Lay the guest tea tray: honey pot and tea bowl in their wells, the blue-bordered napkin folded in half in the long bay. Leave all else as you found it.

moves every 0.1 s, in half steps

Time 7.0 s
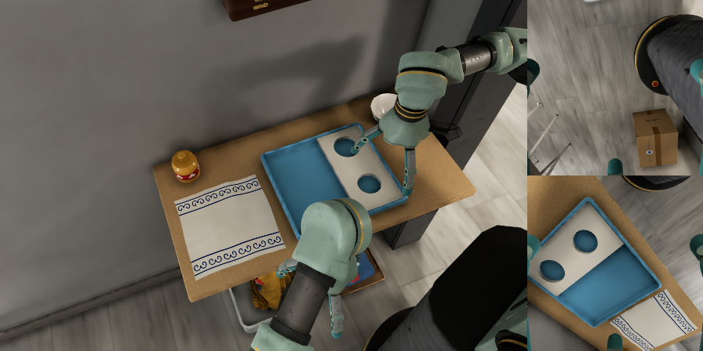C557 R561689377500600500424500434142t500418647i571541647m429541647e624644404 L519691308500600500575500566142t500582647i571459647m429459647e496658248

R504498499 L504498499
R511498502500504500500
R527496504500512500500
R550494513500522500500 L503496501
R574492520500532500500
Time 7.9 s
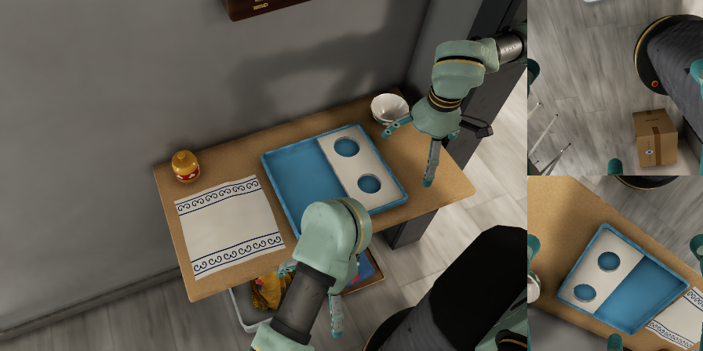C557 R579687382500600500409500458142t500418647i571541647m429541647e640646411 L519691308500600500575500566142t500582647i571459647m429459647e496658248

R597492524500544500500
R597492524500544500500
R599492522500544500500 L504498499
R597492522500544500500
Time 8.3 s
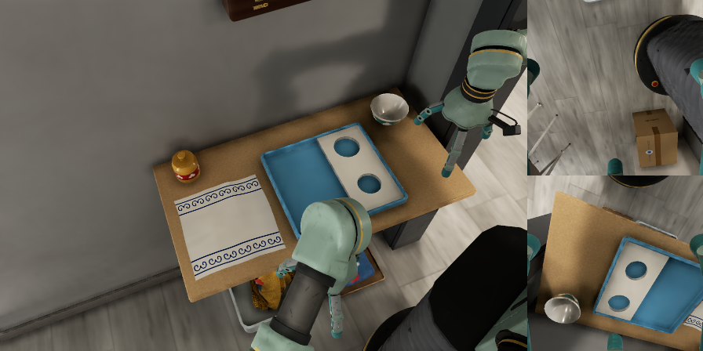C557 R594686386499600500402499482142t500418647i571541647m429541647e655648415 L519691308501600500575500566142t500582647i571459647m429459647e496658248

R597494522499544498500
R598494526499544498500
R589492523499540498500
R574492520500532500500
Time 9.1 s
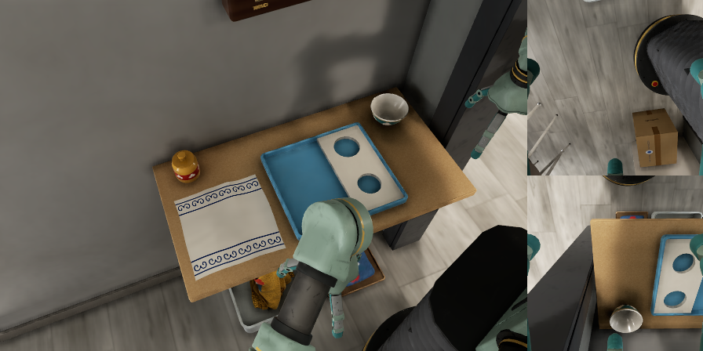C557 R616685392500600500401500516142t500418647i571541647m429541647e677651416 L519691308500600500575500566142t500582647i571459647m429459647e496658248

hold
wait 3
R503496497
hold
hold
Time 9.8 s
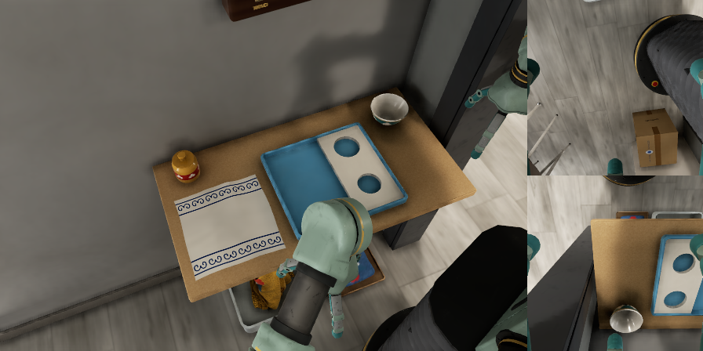C557 R616685391500600500401500516142t500418647i571541647m429541647e677650416 L519691308500600500575500566142t500582647i571459647m429459647e496658248

R504498499
R504498499
hold
hold
B500501499
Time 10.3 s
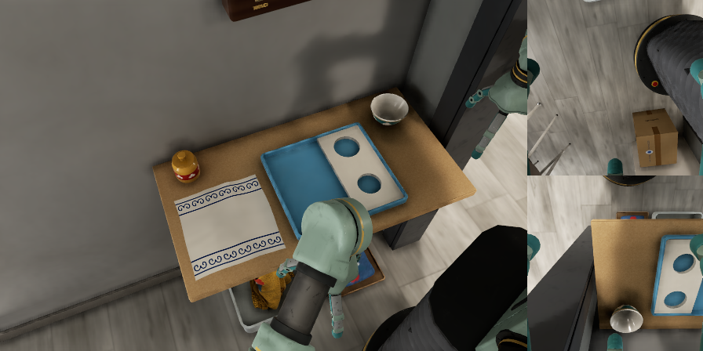C557 R616685391500600500401500516142t500418647i571541647m429541647e677650416 L519691308500600500575500566142t500582647i571459647m429459647e496658248

B503506495
B509515489
B515526480
B521537472
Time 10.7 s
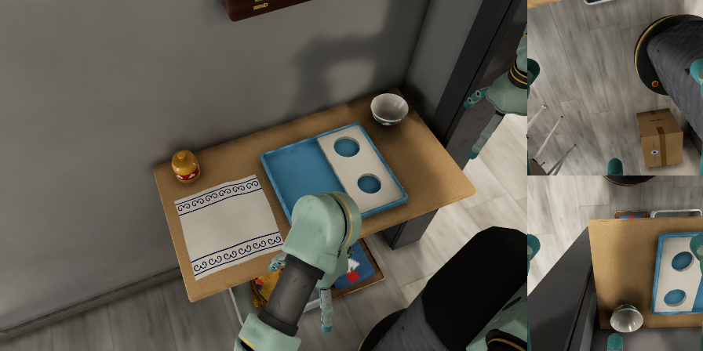C557 R613685391499600500402499520142t500418647i571541647m429541647e675650413 L513690311500600500578500563142t500582647i571459647m429459647e489658251

B526546465
B531553460
B534557456
B536561453
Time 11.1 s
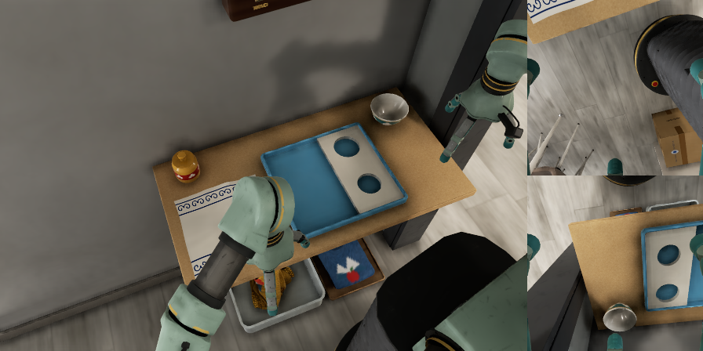C557 R600685387500600500405500531142t500418647i571541647m429541647e665650404 L491691320500600500584500554142t500582647i571459647m429459647e463658262

B537562452
B536561453
B535558455
B532554459
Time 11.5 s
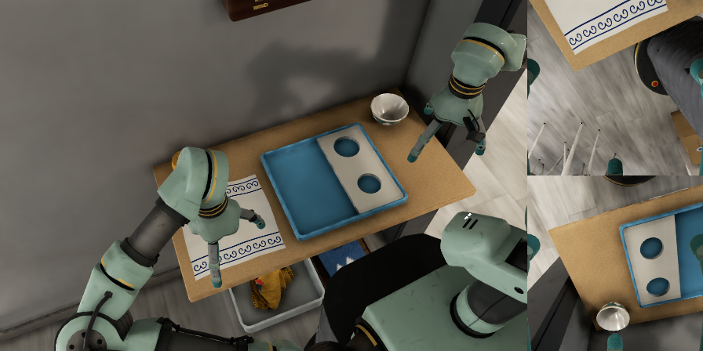C557 R585685386500600500410500543142t500418647i571541647m429541647e652650394 L469691333501600500591499542142t500582647i571459647m429459647e433658280

B528547464
B522538471
B516529478
B510519486
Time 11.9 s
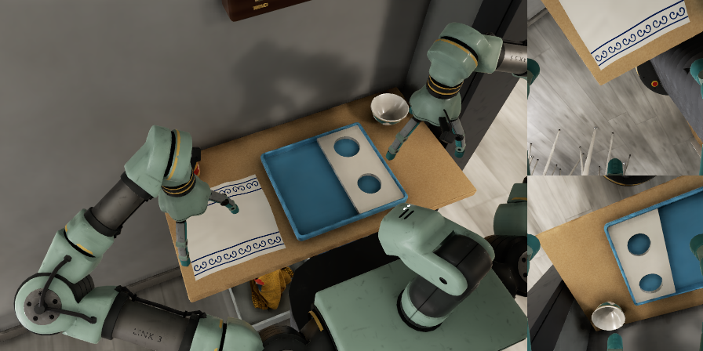C557 R577685387500600500413500549142t500418647i571541647m429541647e643650388 L457691342501600500593499536142t500582647i571459647m429459647e415658294

hold
hold
hold
hold
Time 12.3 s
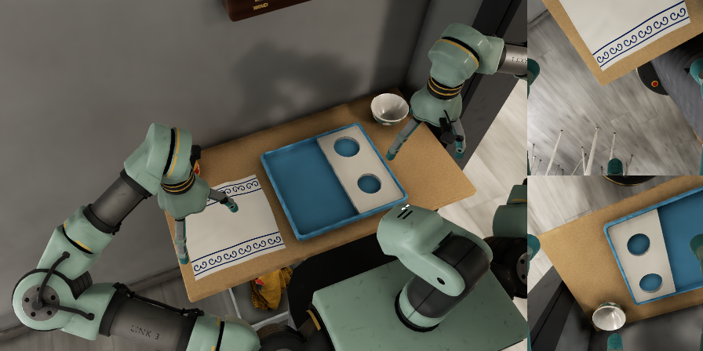C557 R577685386500600500414500550142t500418647i571541647m429541647e642650388 L457690343500600500594500535142t500582647i571459647m429459647e413658295

hold
hold
hold
hold
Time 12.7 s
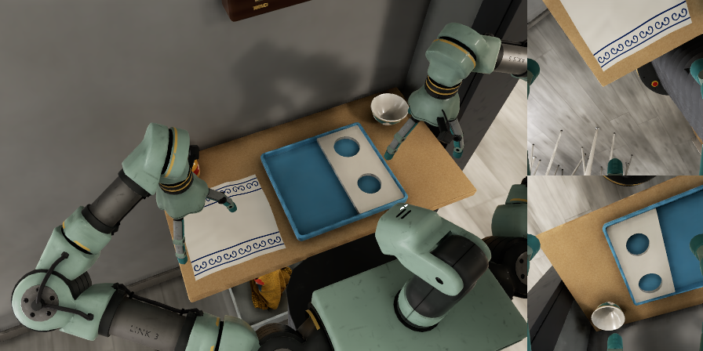C557 R576685387500600500413500550142t500418647i571541647m429541647e642650388 L456691343500600500594500535142t500582647i571459647m429459647e413658295

hold
L497498514500506500500t500499501i498501501m502501501
L491502531503512501500t500493502i491505503m509505503
L481508557503520501500t500497500i497502500m503502500
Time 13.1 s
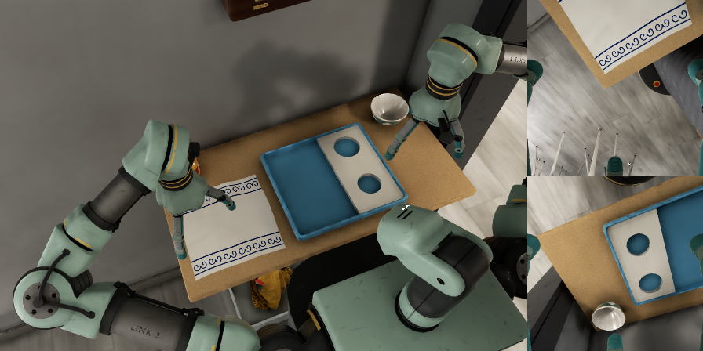C557 R576685386500600500414500550142t500418647i571541647m429541647e642650388 L455691346500600500595500531139t500579648i567461648m433461648e413658296

L477512573505526502500t500493502i491505503m509505503
L475516585505530502500t500483503i478513504m522513504
L476520587506532504500t500498499i499501499m501501499
L475522585506534504500i504498497m496498497
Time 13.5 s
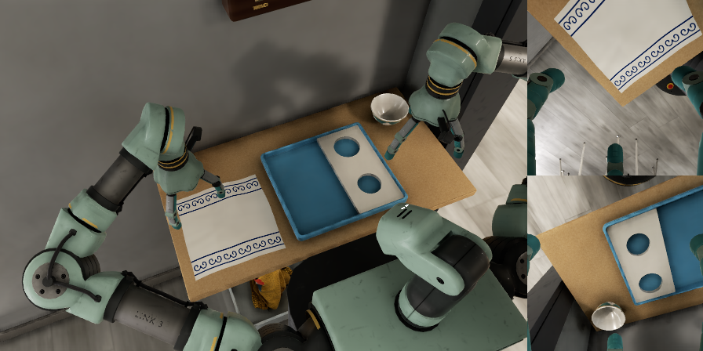C557 R576685387500600500414500550142t500418647i571541647m429541647e642650388 L451694360499600502599500515115t500569649i555468650m445468650e415658302

L476522580506532504500t500505496i509495495m491495495
L476522580506532504500t500499498i503498497m497498497
L476524580506532504500t500494500i499501499m501501499
L476528580506532504500t500494501i497501501m503501501
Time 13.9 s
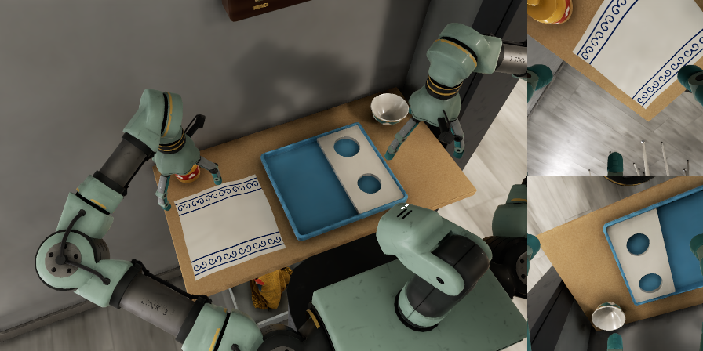C557 R576685387500600500414500550142t500418647i571541647m429541647e642650388 L447698374498600505600502497125t500569647i561465647m439465647e417658309

L474530581506530504500t500487501i488507502m512507502
L476532580506530504500t500498500i497501500m503501500
L475534579506530504500t500500499i498501499m502501499
L474538577507530506500t500503499i500500498m500500498
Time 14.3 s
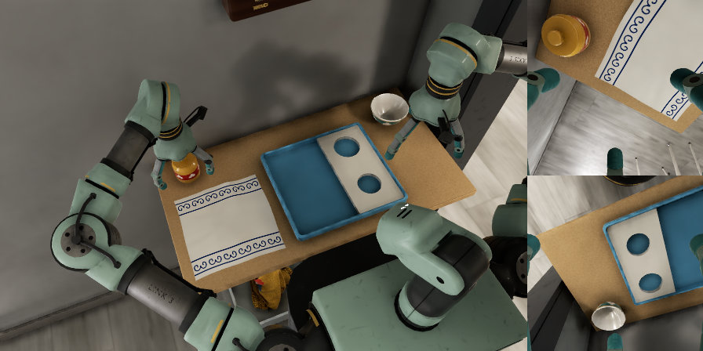C557 R576685387500600500414500550142t500418647i571541647m429541647e642650388 L443703386498600508598504482113t500564647i556468647m444468647e420660316

L473540575507530506500t500499499i498501499m502501499
L475546572507528506500t500497500i497502500m503502500
L477548573505528507500t500491501i489506501m511506501
L479554573505528507500t500480500i475514499m525514499e527538554
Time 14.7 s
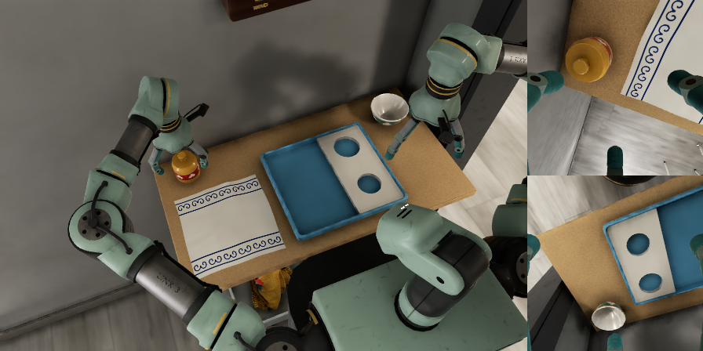C557 R576685387500600500414500550142t500418647i571541647m429541647e642650388 L438712400496599511593508464100t500559647i549471647m451471647e424663324

L480552570505528507500t500497500i498501500m502501500
L484546558504524505500t500502500i502499500m498499500
L487536544504518505500t500508500i512493500m488493500
L492522524503510503500
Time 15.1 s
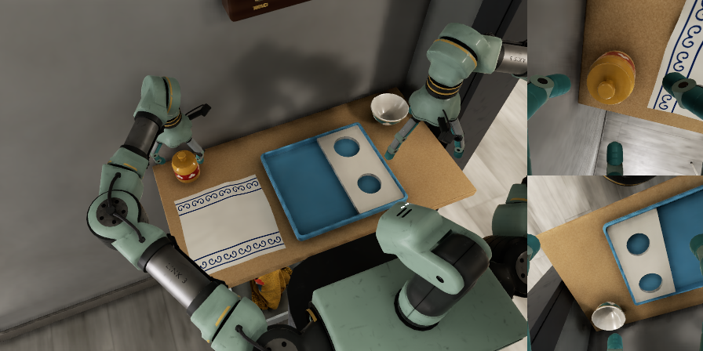C557 R576685387500600500414500550142t500418647i571541647m429541647e642650388 L436720410495599514587511452096t500557647i548472647m452472647e428668331

hold
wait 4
L501496497
hold
hold
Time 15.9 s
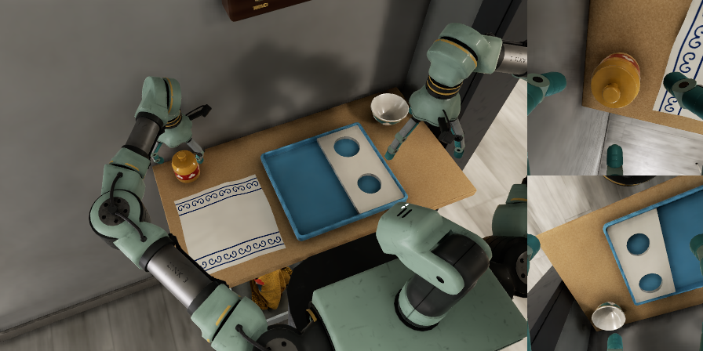C557 R576685387500600500414500550142t500418647i571541647m429541647e642650388 L436720411495599514587512452100t500558647i550471647m450471647e428669332

L500500496500508500500
L500504496499518503500i500501500m500501500
L501512497500530504500
L502518499498538507500t500498500
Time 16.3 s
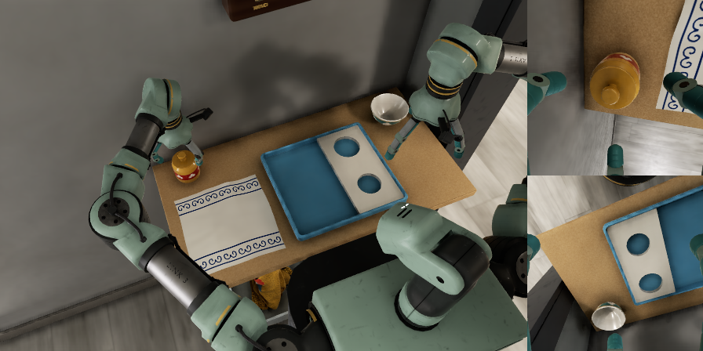C557 R576685387500600500414500550142t500418647i571541647m429541647e642650388 L436721410495599514583513445100t500558647i550471647m450471647e428669332

L502524499498540505500t500499500i499500500m501500500
L502526499498538505500
L504528499500530504500
L504530499500522504500
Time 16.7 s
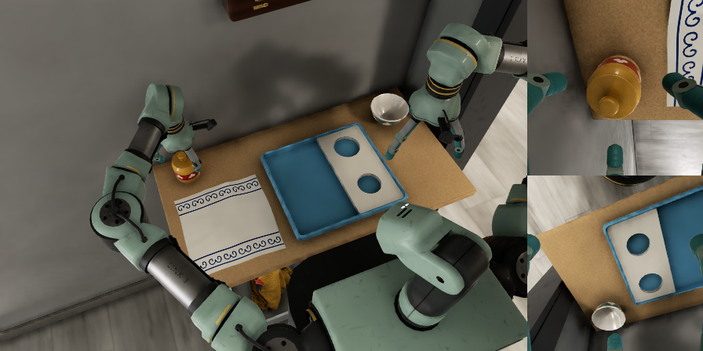C557 R576685387500600500414500550142t500418647i571541647m429541647e642650388 L436726411495599515567514427099t500557647i550471647m450471647e428671332

L502532499
L498536501
L498538501500502500500
L497540503
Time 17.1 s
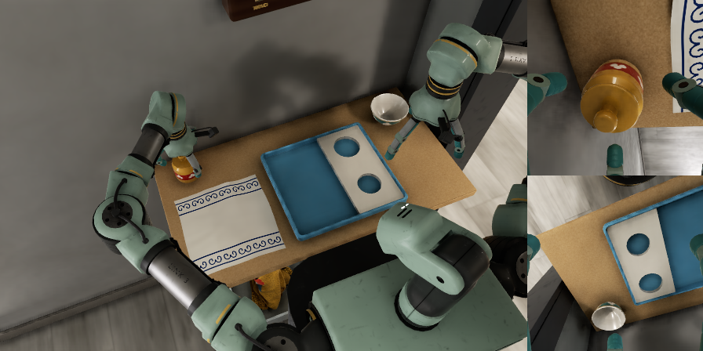C557 R576685387500600500414500550142t500418647i571541647m429541647e642650388 L436733411494599515564515425099t500557647i550471647m450471647e428674332

L497540503
L498542505
L498536505
L499530503
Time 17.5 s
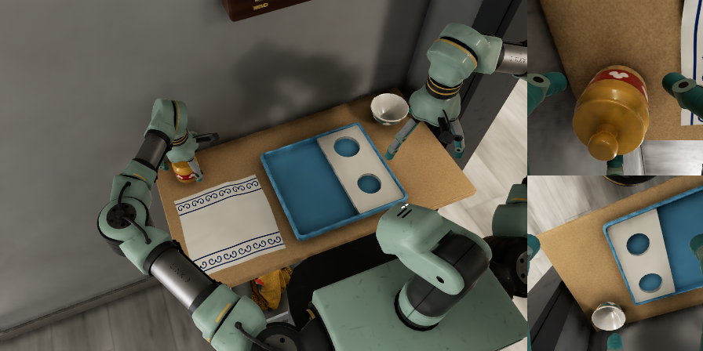C557 R576685387500600500414500550142t500418647i571541647m429541647e642650388 L435740412495599515564515425099t500557647i550471647m450471647e428679333

L500516500
hold
L501500497
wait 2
Lt500496500i496502500m504502500
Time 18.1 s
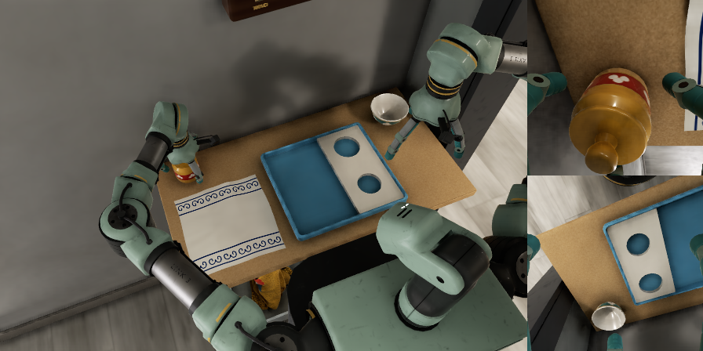C557 R576685387500600500414500550142t500418647i571541647m429541647e642650388 L435741413494599515564515425099t500557647i550471647m450471647e428680333

hold
Li496502500m504502500
Lt500498500i496503500m504503500
Li496503500m504503500
Lt500503500i500501500m500501500
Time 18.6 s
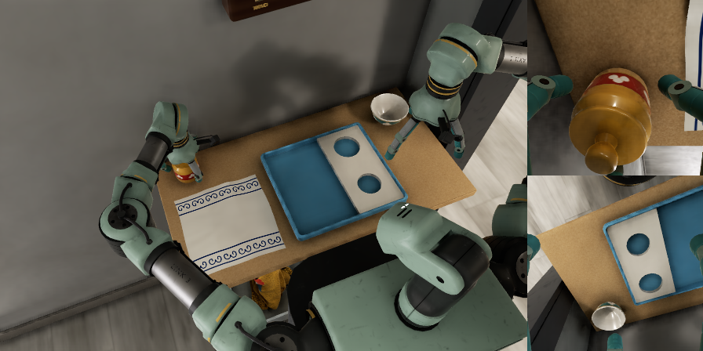C557 R576685387500600500414500550142t500418647i571541647m429541647e642650388 L435741413494599515564515425087t500553647i544474647m456474647e428680333

Lt500496499i492505499m508505499
Lt500497500i498501500m502501500
Lt500495500i499500500m501500500
hold
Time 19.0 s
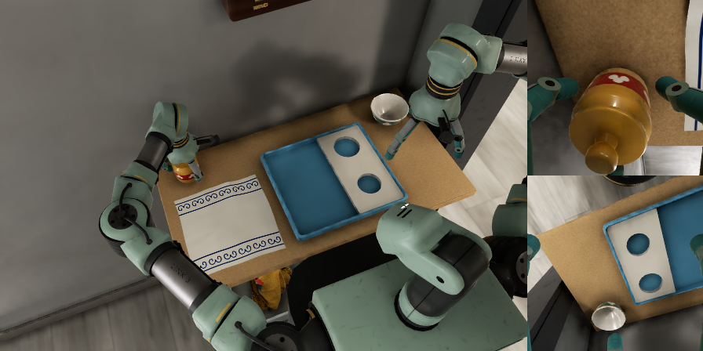C557 R576685387500600500414500550142t500418647i571541647m429541647e642650388 L435741413494599515564515425081t500549647i541476647m459476647e428680333

Lt500495500i496502500m501500500
Lt500495500m501500500
Lt500495500m500501500
Lt500496499i496502499m505503499
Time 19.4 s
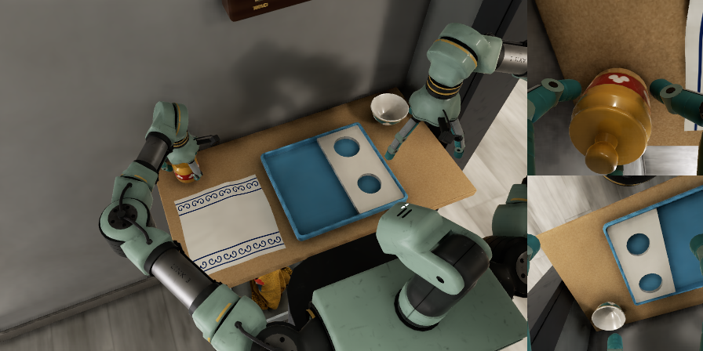C557 R576685387500600500414500550142t500418647i571541647m429541647e642650388 L435741413494599515564515425075t500545647i538478647m459476647e428680333

Lt500489498i487507497m515509497
Lt500498500i498501500m502501500
Lt500495499i492504499m508504499
Lt500488497i482510495m518509496
Lt500479494i472515490m528515491
Li473515489
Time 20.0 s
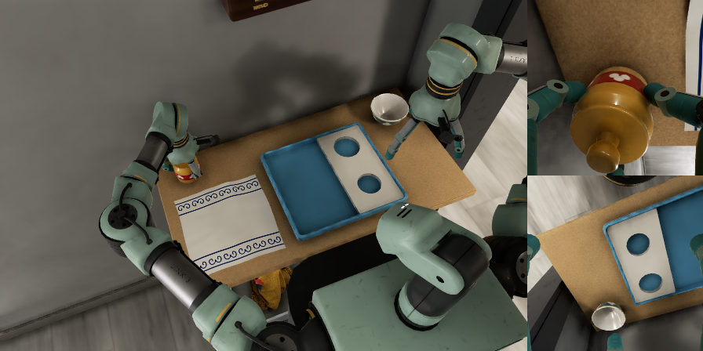C557 R576685387500600500414500550142t500418647i571541647m429541647e642650388 L435741413495599515564515425063t500538646i534481646m463479646e428680333

hold
Li474514490
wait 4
R504502505500496500500 L500482496
R508506514502492499500 L502466493
R514512525502486499500 L505446490
R519518533502480499500 L513434484
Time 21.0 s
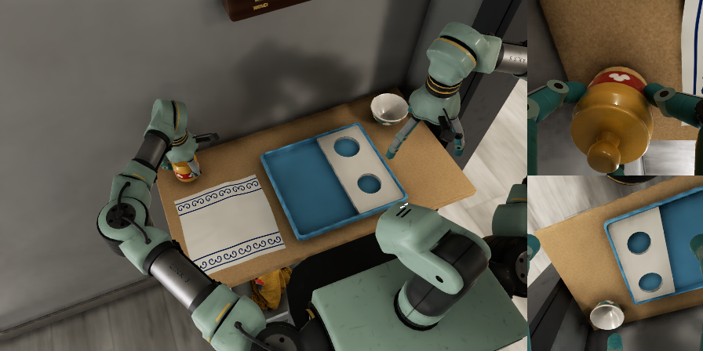C557 R577685388500600500412500548142t500418647i571541647m429541647e643651387 L435739412495599515564515425063t500538646i534481646m463479646e428678333

R523520538502476499500 L525434477500502500500i474512490m528514491
R525522542504476500500 L538444472500504500500e495478491
R523522543504476500500 L555456470500508500500
R523522543504476500500 L567462467500510500500i474511490m527517490
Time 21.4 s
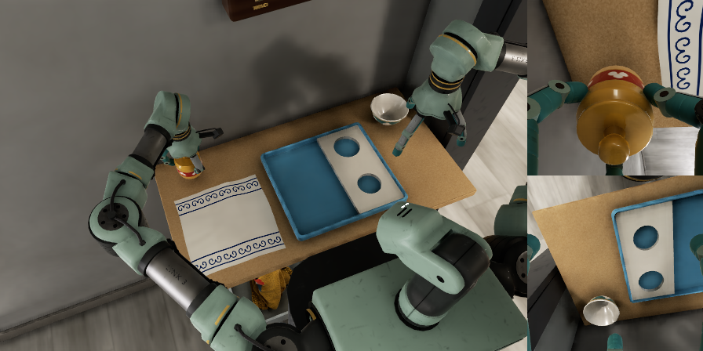C557 R581689396500600502406499535142t500418647i571541647m429541647e647653386 L440729408495599515563515424063t500538646i533482646m463478646e426673330

R522522545504476499500 L577468466500512500500
R522522545504476499500 L583470465500514500500
R523520547504476499500 L586476467500514500500
R523522547502476499500 L585482471499514498500
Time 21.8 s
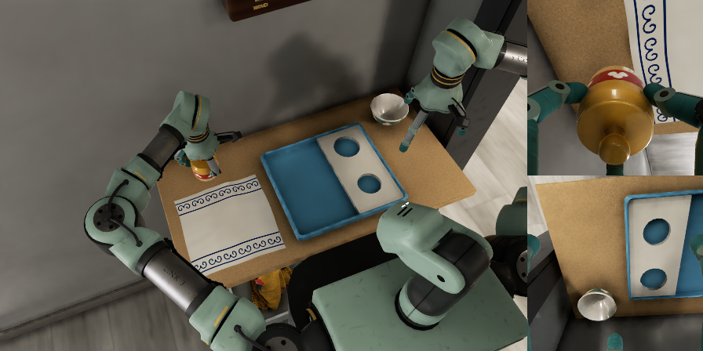C557 R584693403500600504402499522142t500418647i571541647m429541647e650655385 L453725403496599515557515419063t500538646i533482646m463478646e426671330

R522522545504476499500 L584486478499514498500
R521522543504476499500 L580490484499514498500
R522522541504476500500 L580492490500514500500i474510490m527517490
R522522541504476500500 L579492493500512500500
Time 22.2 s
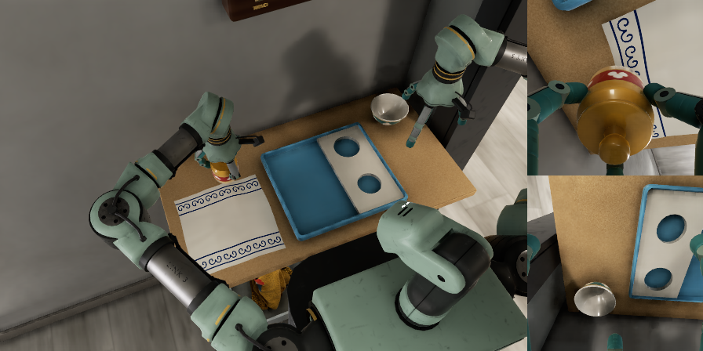C557 R587697410500600505400500510142t500418647i571541647m429541647e652657384 L465724401497599515551515415063t500538646i532482646m463478646e429669332

R523522543504476499500 L580492497500512500500
R523522543504478499500 L581492498500512500500
R519518538502480499500 L584494501500514500500
R515512528502484499500 L583494504500514500500
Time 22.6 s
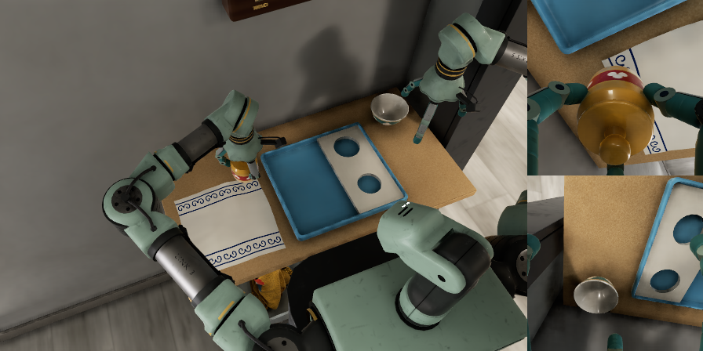C557 R592702418500600506400500495142t500418647i571541647m429541647e653659384 L480723400498599515545515412063t500538646i532481646m462479646e434668338

R508506516 L586494507500512500500e550506547
L585494510500512500500
L584496512500512500500
L579496516502512499500
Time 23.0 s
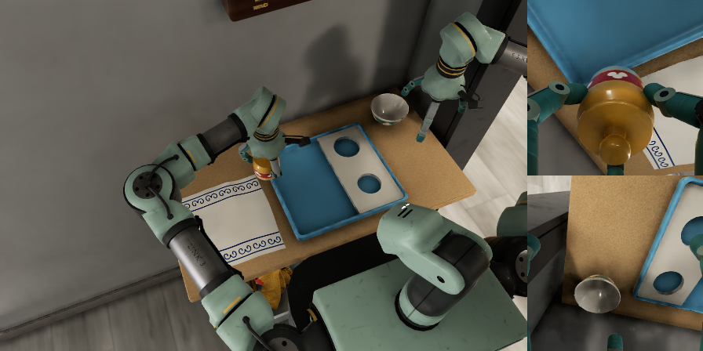C557 R593703421499600507400500491142t500418647i571541647m429541647e653660384 L492723402499599515539514409063t500538646i532481646m462479646e442669346

L578494519502512499500
L576496520502512499500
L575496522500514500500i475510491m526517491
L572496525500514500500
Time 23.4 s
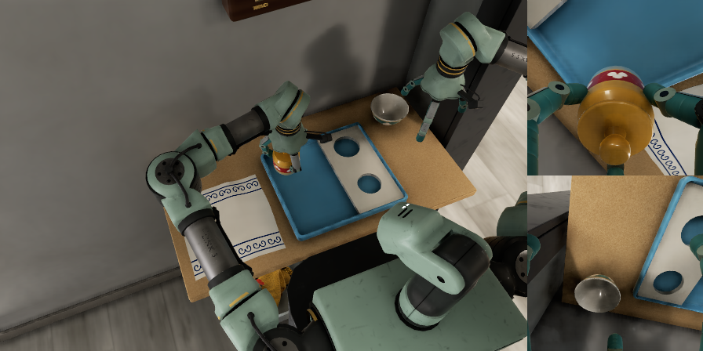C557 R593703421500600507400500491142t500418647i571541647m429541647e653660384 L505723405500599516533515407063t500538646i532481646m462479646e452668352

L572496530500514500500
L573496534502512499500m528517490
L575498537502514499500
L575500537502514499500
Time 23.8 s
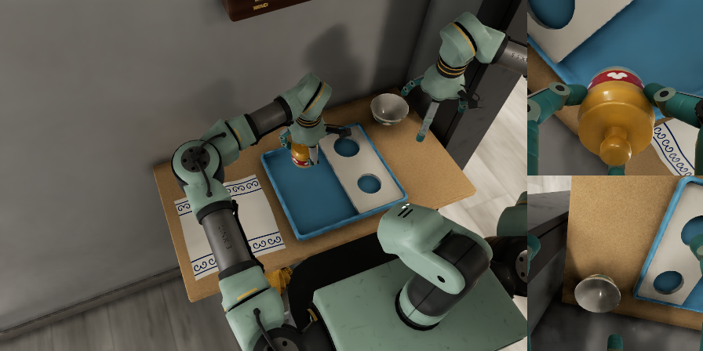C557 R593703421500600507400500491142t500418647i571541647m429541647e653660384 L518723411501599515525515404063t500538646i531481646m461480646e463667358

L573504538500514500500m528516490e581514533
L572506536500512500500
L570508537502512499500
L568508538502512499500
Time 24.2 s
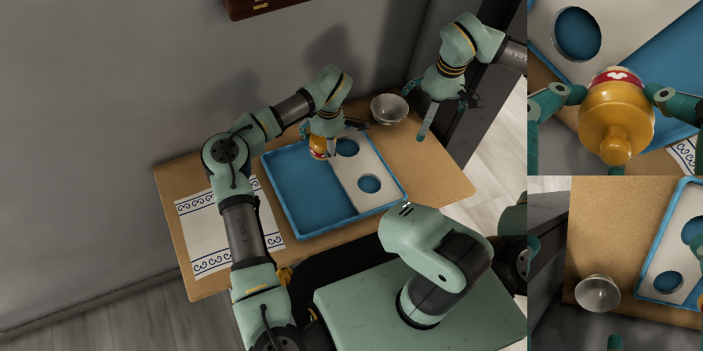C557 R593703421500600507400500491142t500418647i571541647m429541647e653659384 L530724417502599515518514403063t500538646i531481646m461479646e476669363

L566510537502510499500
L565512535502510499500
L560518532
L554524528502506499500
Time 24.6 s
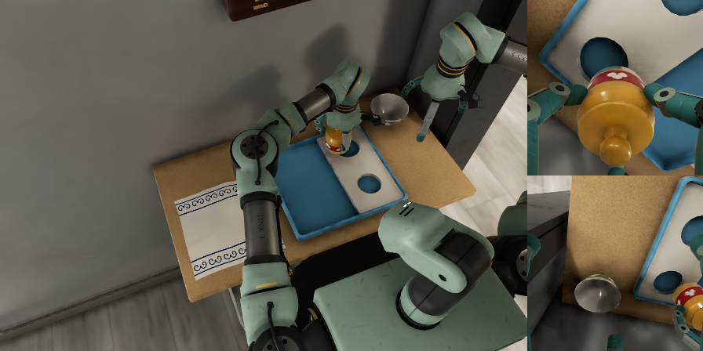C557 R593703421500600507400500491142t500418647i571541647m429541647e653659384 L542727424504599515512514402063t500538646i531481646m461479646e490671365

L545528523500504500500
L534526517500504500500
L520516507
L509506501t499482495i477511491m529515490
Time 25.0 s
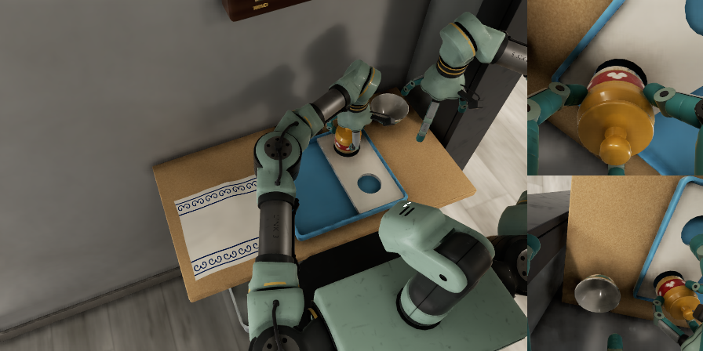C557 R593703421500600507400500491142t500418647i571541647m429541647e653659384 L549732428504599514510514401063t500538646i531481646m461479646e499674366

R499496496 L501498497
hold
hold
Lm530516489
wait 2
R497496497 L496494495
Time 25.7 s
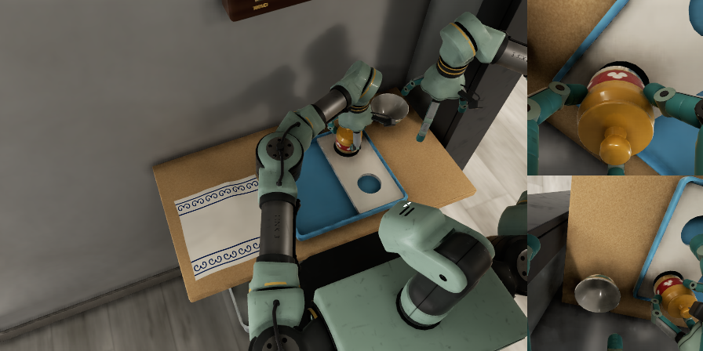C557 R593703421500600507400500491142t500418647i571541647m429541647e653659384 L549733428504599515509514401063t500538646i531481646m462479646e500675366

hold
hold
hold
R499496496 Lt499482495i478511492
hold
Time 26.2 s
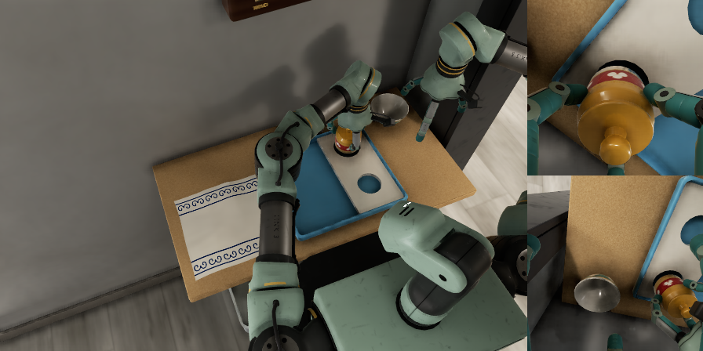C557 R593703421500600507400500491142t500418647i571541647m429541647e653659384 L549733428504599515509514401063t500538646i531481646m462479646e499674366

hold
hold
L500496496496500501500
L500496496494500502500
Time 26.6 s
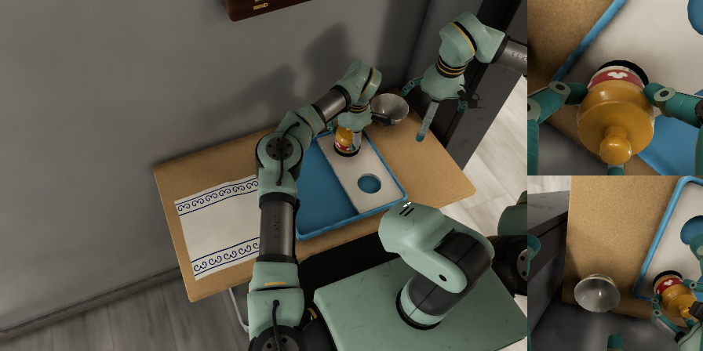C557 R592703421500600507400500491142t500418647i571541647m429541647e653659384 L549733428504599514509513401063t500538646i532482646m462479646e500674366

L501496497492500501500
L499498498490500502500
L499498498490500502500
L499498496491500504500
